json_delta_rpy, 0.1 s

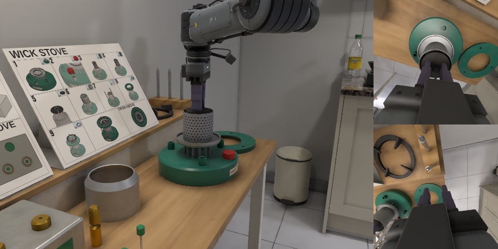R 469 -291 259, 14 1 -99, 7 -100 0, 32. L 287 30 200, 0 0 -100, 24 -97 0, 27. Base. Camera -135 834 400, 48 -83 -27, -87 -50 0

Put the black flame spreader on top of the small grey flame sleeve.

{"left": {"grip": 0.32}}
